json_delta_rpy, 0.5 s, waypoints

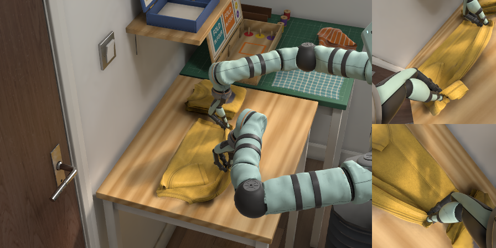R 594 -175 27, -58 -1 -82, 82 0 -58, 0, tips 13 37 105, 18 46 106, 3 40 105. L 515 75 74, -15 0 -99, -99 0 15, 0, tips 12 -31 106, 19 -42 105, 4 -42 106. Base. Camera 148 1362 1268, 28 -74 -61, -94 -35 -1

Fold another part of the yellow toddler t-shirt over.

{"right": {"position": {"x": 0.2, "y": 0.0, "z": -0.7}, "grip": 0.01, "thumb": {"thumb_x": 2.6, "thumb_y": 23.4, "thumb_z": -10.1}, "index": {"index_x": -2.2, "index_y": -18.9, "index_z": -7.9}, "middle": {"middle_x": 0.9, "middle_y": -5.5, "middle_z": -3.5}}, "left": {"position": {"x": 43.7, "y": 3.6, "z": 19.1}, "rotation": {"roll": 0.1, "pitch": 4.7, "yaw": 0.0}, "thumb": {"thumb_x": 2.7, "thumb_y": -26.3, "thumb_z": -10.2}, "index": {"index_x": -3.7, "index_y": 15.5, "index_z": -7.1}, "middle": {"middle_x": 0.1, "middle_y": 7.0, "middle_z": -3.8}}, "base": {"forward": 0.0, "left": 0.1, "turn_left": 0.0}}
